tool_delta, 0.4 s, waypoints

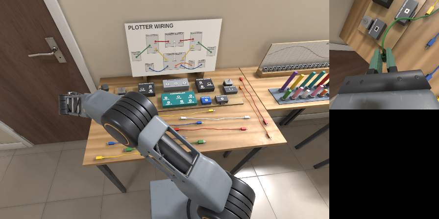R -277 571 483, 31 72 62, 75 21 -62, 14. Base. Head -7 52. Camera 692, 0 78 62, 100 0 0

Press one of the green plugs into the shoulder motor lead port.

R546502540531532468487 B500500500
